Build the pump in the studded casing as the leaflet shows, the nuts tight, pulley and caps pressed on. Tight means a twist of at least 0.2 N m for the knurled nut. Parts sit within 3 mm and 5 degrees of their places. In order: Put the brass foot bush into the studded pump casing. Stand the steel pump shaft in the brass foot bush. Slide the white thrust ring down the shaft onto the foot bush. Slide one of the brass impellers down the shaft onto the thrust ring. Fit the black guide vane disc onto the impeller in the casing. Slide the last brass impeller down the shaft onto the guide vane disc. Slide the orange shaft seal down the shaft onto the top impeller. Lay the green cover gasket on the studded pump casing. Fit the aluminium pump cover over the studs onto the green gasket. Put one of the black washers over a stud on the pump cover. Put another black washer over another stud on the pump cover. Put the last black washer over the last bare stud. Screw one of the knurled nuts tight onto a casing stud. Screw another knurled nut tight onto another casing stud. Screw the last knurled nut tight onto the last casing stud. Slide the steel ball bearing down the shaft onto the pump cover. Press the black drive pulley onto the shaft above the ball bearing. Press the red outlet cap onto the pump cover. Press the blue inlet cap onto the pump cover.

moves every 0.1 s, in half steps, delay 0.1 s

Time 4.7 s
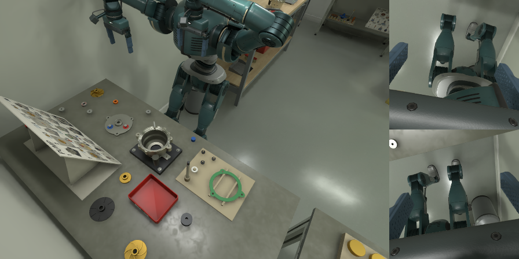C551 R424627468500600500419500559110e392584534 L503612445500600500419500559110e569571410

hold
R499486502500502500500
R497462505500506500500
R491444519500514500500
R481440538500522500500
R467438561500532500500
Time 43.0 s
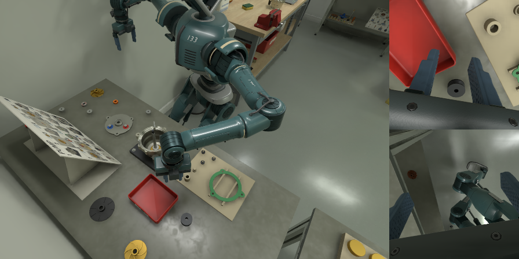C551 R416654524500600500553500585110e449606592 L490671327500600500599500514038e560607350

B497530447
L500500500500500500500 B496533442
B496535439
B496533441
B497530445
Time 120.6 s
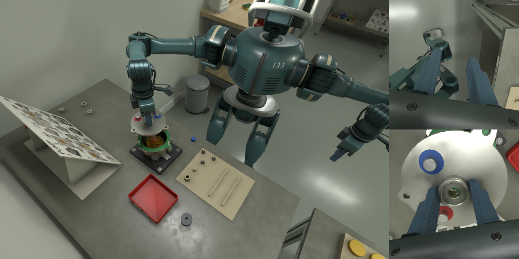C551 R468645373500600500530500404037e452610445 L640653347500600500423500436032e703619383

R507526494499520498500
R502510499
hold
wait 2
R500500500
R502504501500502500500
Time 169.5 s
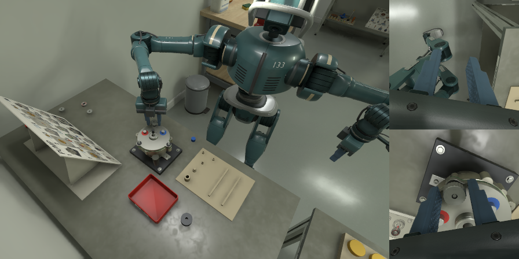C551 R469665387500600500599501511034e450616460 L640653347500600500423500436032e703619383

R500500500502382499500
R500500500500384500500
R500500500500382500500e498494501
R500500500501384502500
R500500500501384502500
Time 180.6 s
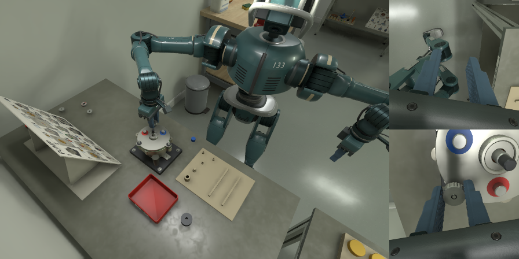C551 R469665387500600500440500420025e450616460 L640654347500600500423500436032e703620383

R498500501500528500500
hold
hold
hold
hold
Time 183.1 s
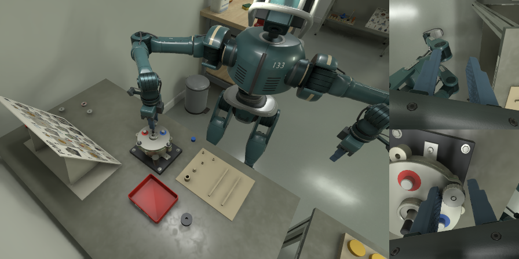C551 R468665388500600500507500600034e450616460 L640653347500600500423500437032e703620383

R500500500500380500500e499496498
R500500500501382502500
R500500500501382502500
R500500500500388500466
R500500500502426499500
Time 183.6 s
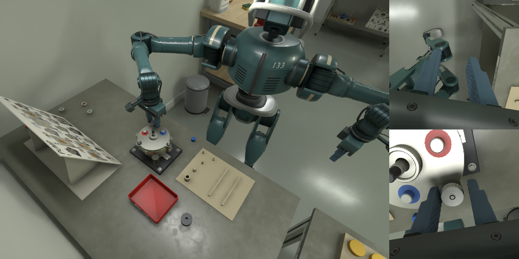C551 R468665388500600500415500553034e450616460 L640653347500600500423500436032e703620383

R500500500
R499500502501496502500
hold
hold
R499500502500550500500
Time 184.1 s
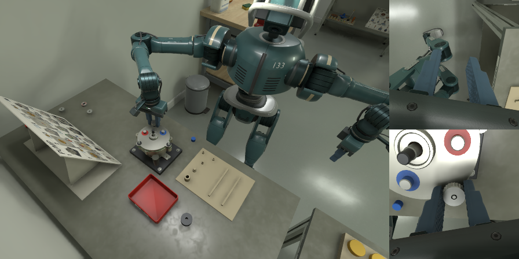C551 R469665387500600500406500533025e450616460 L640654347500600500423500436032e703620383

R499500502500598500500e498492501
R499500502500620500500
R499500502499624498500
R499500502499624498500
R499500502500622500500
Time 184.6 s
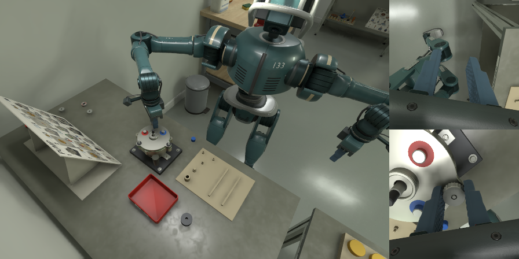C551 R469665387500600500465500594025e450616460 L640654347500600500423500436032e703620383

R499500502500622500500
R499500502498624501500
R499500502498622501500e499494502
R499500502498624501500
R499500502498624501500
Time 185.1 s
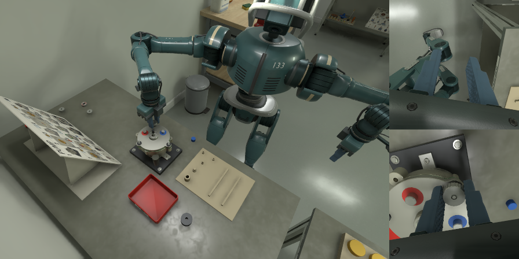C551 R469666387500600500574500567025e450616460 L640654347500600500423500436032e703620383

R498500501498624501500
R498500501498622501500
R499500502498624501500
R499500502498622501500e499496504
R499500502500622500500
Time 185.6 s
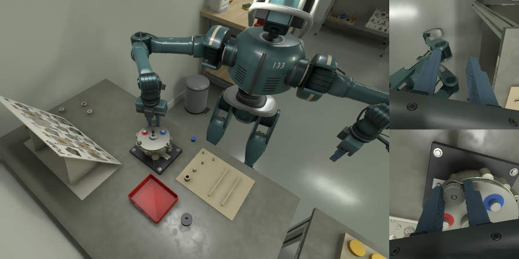C551 R469666387500600500593500464025e450616460 L640653347500600500423500436032e703620383

R499500502500620500500
R498500501500622500500
R498500501498622501500
R498500501498622501500e499496504
R497500503498622499500
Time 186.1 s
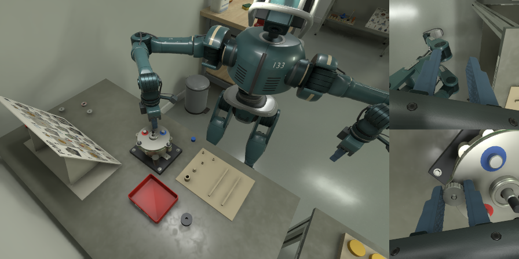C551 R469666387499600500512500401025e450616460 L640653347500600500423500436032e703619383

R500500500500476500500
hold
hold
hold
hold
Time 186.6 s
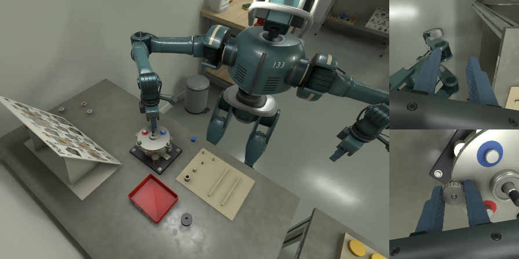C551 R468666387500600500522500402025e450616460 L640653347500600500423500437032e703619383

R500500500500510500500
R500500500500520500500
R500500500500528500500
R500500500500528500500
R500500500500518500500
hold
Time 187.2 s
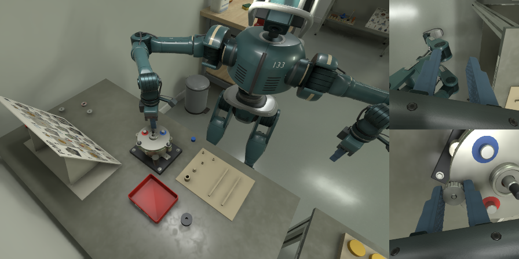C551 R468666387500600500505500400025e450616460 L640653347500600500423500436032e703619383

hold
hold
hold
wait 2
R500500500500510500500
R500500500500518500500
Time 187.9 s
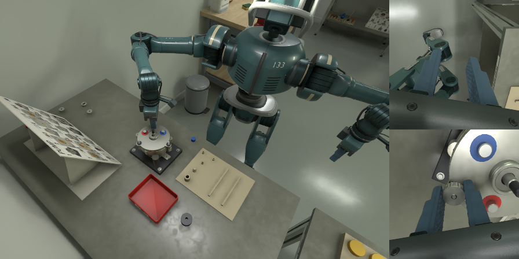C551 R468666387500600500504500400025e450616460 L640653347500600500423500436032e703619383

R500500500500516500500
hold
hold
hold
hold
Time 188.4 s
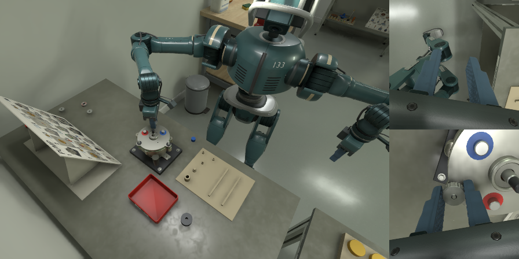C551 R469666387499600500496500400025e450616460 L640653347500600500423500436032e703619383

hold
hold
R502500499
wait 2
R502500499500510500500
R502500499500516500500
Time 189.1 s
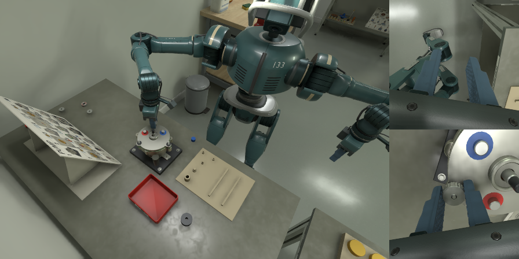C551 R469666387499600500494500400025e450616460 L640653347500600500423500437032e703619383

R502500499500514500500
hold
hold
hold
hold
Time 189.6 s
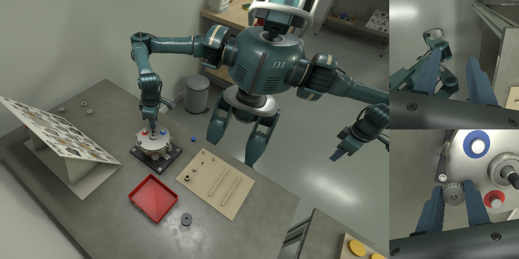C551 R469666387499600500489500401025e450616459 L640653347500600500423500436032e703619383

hold
R502500499500502500512
hold
hold
hold
hold
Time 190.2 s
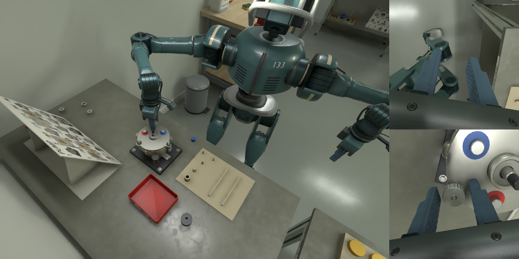C551 R469666387499600500488500401037e450617459 L640653347500600500423500436032e703619383

hold
R500472500500498500500
R498446501500492500500
R489440507500476500500
R479452514500456500500
R461478525500434500500
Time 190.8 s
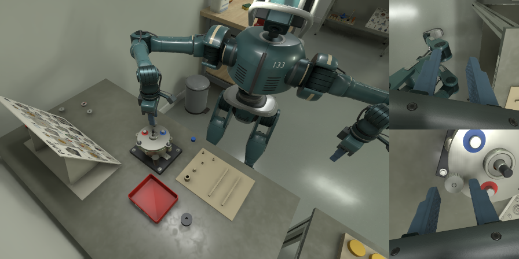C551 R468657388499600500496500400037e450614459 L640653347500600500423500436032e703619383

R449500532500420500500
R445520535502412499500
R449526532500410500500
R452532531500410500500
R454536531500408500500
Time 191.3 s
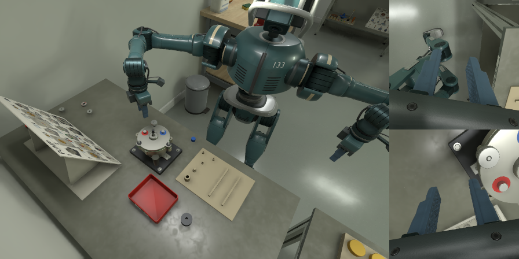C551 R456657395500600500561500421037e450615469 L640653347500600500423500437032e703619383

R454542531500410500500
R452544531500412500500
R454544529501426502500
R459540525501442502500
R476524517500468500500
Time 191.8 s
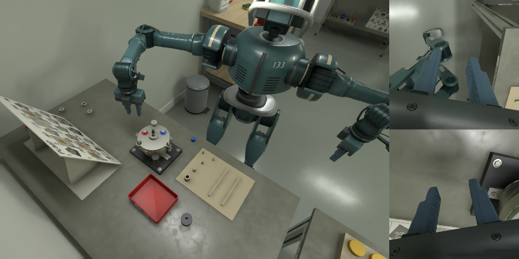C551 R444668403500600500599500487037e452617478 L640653347500600500423500436032e703619383

R491508506500488500500
hold
hold
hold
B500498500
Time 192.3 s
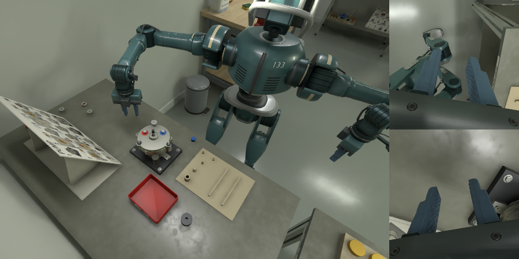C551 R441671405500600500600500501037e452617479 L640653347500600500423500436032e703619383

B501494500
B501489500
B501484500
B502479500
B503476501
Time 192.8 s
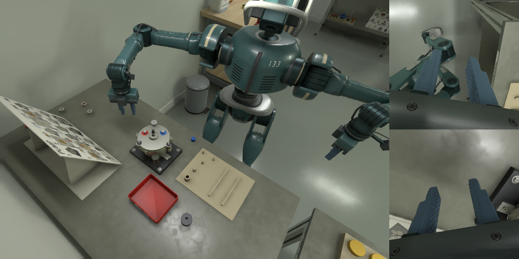C551 R435671408500600500600500501037e446617482 L634653349500600500423500436032e697619386

B503472501
B503469500
B503467500
B503465501
B503463501
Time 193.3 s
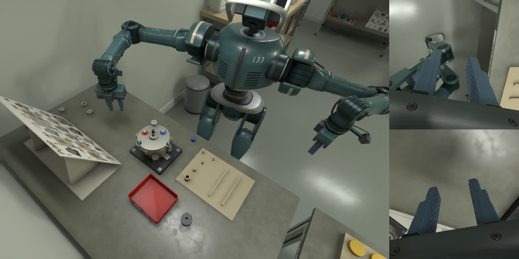C551 R419671413500600500600500501037e430617487 L619653355500600500423500436032e682619392

B504461500
B504461500
B504461501
B504462501
B504464501
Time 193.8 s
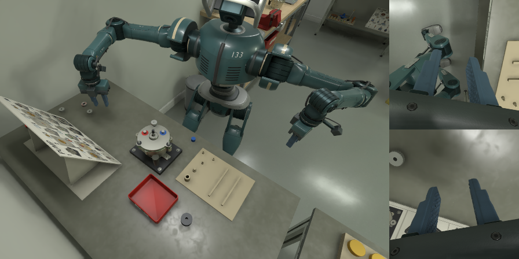C551 R400671419500600500600500502037e411617494 L600653362500600500423500436032e662619399

B503465500
B503468500
B503471500
B503474501
B502477501
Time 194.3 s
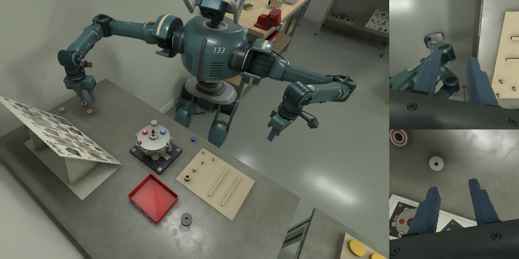C551 R385671424500600500600500502037e398617498 L585653367500600500423500436032e649619404

B501481500
B501486500
B501491500
B501495500
hold
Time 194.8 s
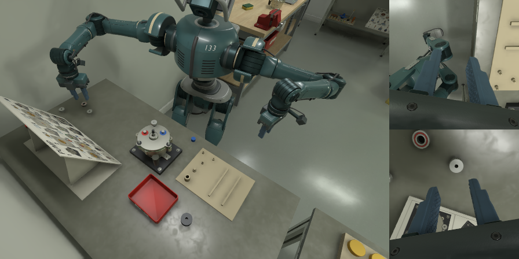C551 R378671427500600500600500502037e389617501 L578653370500600500423500436032e640619407

hold
R500496500500498500503
R500482500500488500500
R500472500500476500500
R502490499500466500500
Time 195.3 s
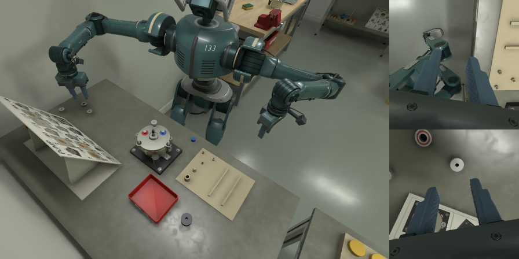C551 R378668427500600500599500510040e389616501 L578653370500600500423500436032e640619407

R504518499500458500500
R504542501500440500500
R504554501501424502500
R504560499501418502500
R504560499500418500500
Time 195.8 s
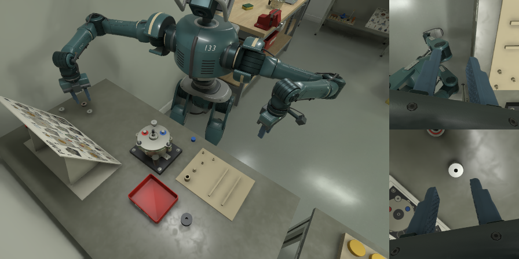C551 R379676427500600500583500556040e389617501 L578653370500600500423500436032e640619407

R502558499500430500500
R504552501500446500500
R502532499500468500500
hold
R500500500
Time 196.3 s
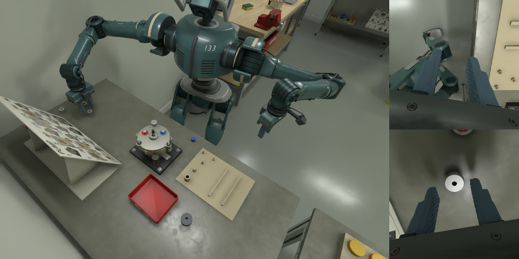C551 R379688427500600500547500588040e389620500 L578653370500600500423500436032e640619407

hold
R500500500
R500504500
R501506502
R499508502
R499508502
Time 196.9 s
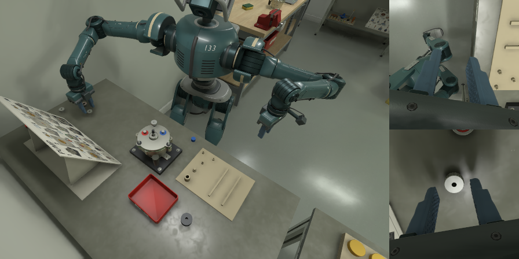C551 R380689427500600500547500588040e389620500 L578653370500600500423500436032e640619407

R498510501
R500510500
R500510500
R500510500
R500510500
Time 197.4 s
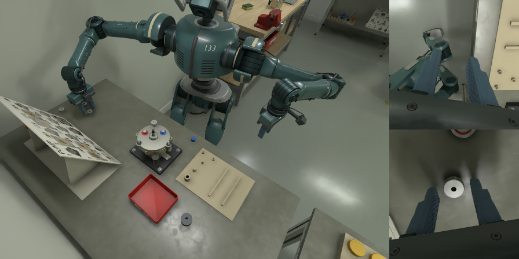C551 R379692427500600500547500588040e389621500 L578653370500600500423500436032e640619407

R500512500
R500512500
R500510500
hold
hold
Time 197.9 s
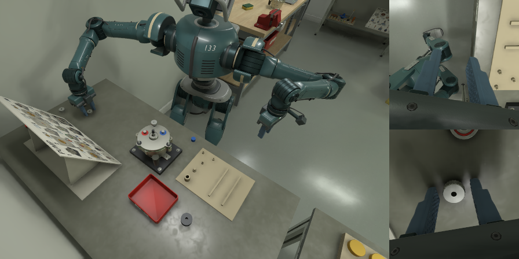C551 R379694427500600500547500588040e389621499 L578653370500600500423500436032e640619407

R500500500500500500460
hold
hold
hold
hold
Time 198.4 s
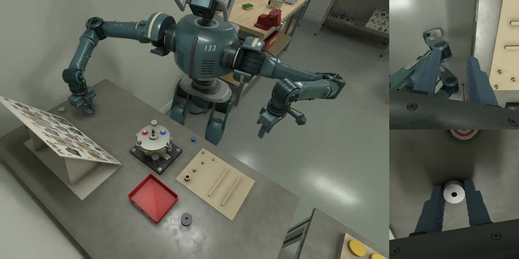C551 R379694427500600500547500588026e389621499 L578653370500600500423500436032e640619407

hold
R504474499500494500500
R511448493500486500500
R534440479500476500500
R561446463500468500500
R585450446500456500500e491498451
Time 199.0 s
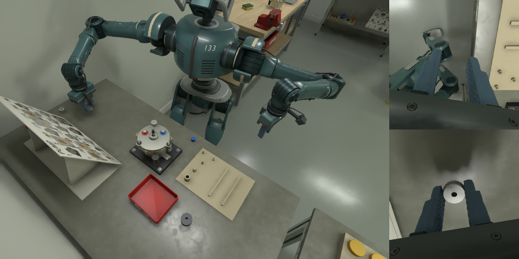C551 R386684423500600500533500595026e388620498 L578653370500600500423500436032e640619407

R599450436500444500500e490496432
R604452433502436499500
R605452435502432499500
R606450432500426500500
R606450432499422498500
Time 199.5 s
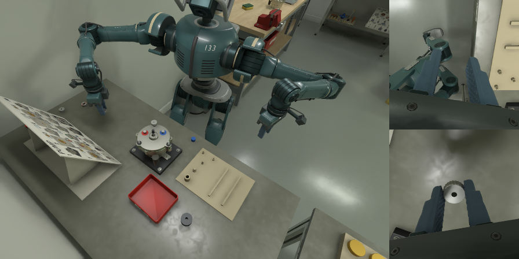C551 R410672408499600500482499598026e387620482 L578653370500600500423500436032e640619407

R605452435499420498500
R605452435500420500500
R607450434500418500500
R604450433500418500500e547474388
R605454435500420500500e554472392
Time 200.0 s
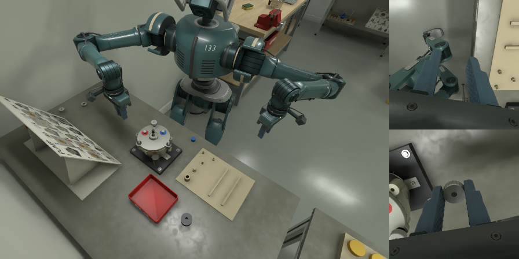C551 R438659391500600500420500560026e393618453 L578653370500600500423500436032e640619407

R607456434500420500500e566468398
R610462431499424498500e574456406
R609470429498428499500e584456411
R612486431498432501500
R610500431500438500500
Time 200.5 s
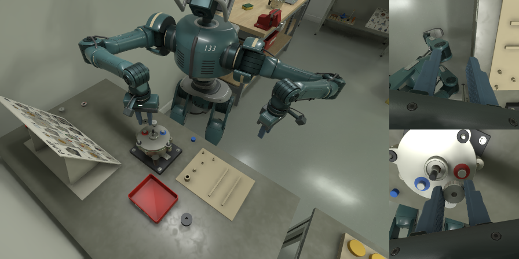C551 R466649373500600500400500495026e411608427 L578654370500600500423500436032e640619407

R597510439500450500500
R583520447498462499500
R555534465498472499500
R526544481498482499500
R506532492498490501500
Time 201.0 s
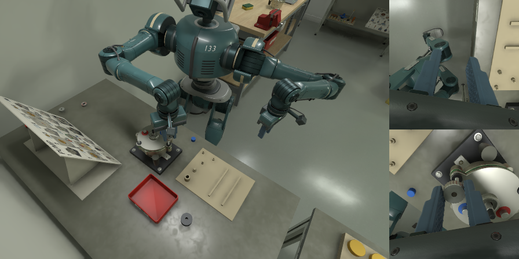C551 R488654361500600500409500458026e433608412 L578653370500600500423500436032e640620407

hold
R500500500500500500500
hold
hold
hold
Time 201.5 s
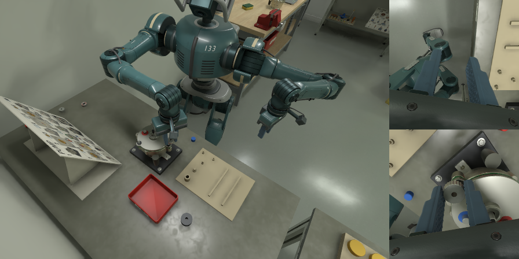C551 R488657360500600500410500456026e434610412 L578653370500600500423500436032e640620407

R498500501
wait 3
R498500501
R495502503
R494504508
R494506510
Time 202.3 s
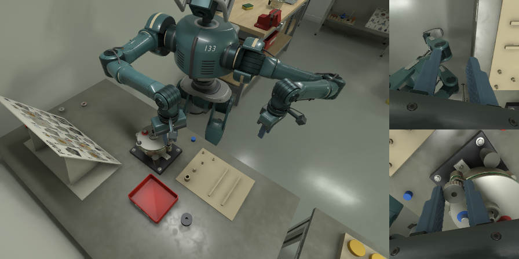C551 R487657361500600500410500456026e433611412 L578653370500600500423500436032e640620407

R494504508
R494504508
R495506505
R497510503
R498512501
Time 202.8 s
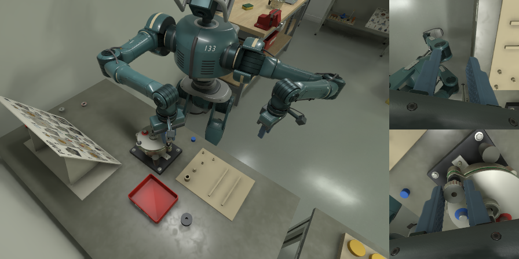C551 R486659363500600500410500456026e431611413 L578653370500600500423500436032e640620407

R500512500
R500512500
R500512500
R500512500
R500512500
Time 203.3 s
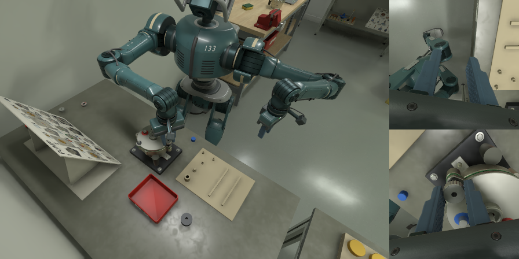C551 R486662363500600500410500456026e431613413 L578653370500600500423500436032e640620407

R500510500
hold
hold
R500504500500548500500
R500504500500594500500
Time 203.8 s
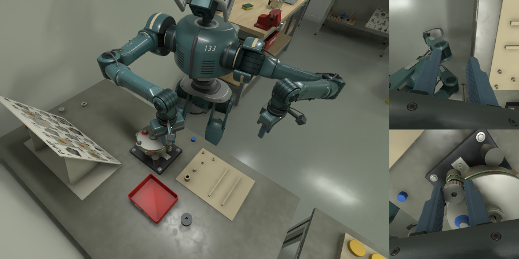C551 R486663363500600500406500467026e430614413 L578653370500600500423500436032e640620407

R500504500500614500500
R500504500499616498500
R500504500499618498500
R502504499500618500500
R501504498500618500500
